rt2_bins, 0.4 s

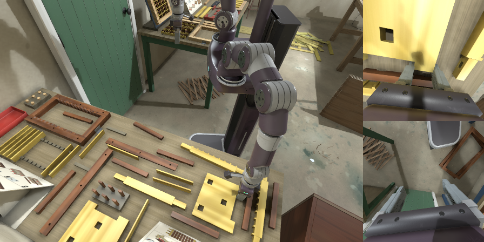R 331 -331 273, 0 0 -100, 0 100 0, 94. L -7 576 13, 0 0 -100, -36 -93 1, 45. Base. Camera 261 903 845, 2 -66 -75, -100 -4 2

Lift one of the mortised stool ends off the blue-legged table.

0 128 133 128 129 128 121 109 128 129 131 128 128 128 162 128 128 128
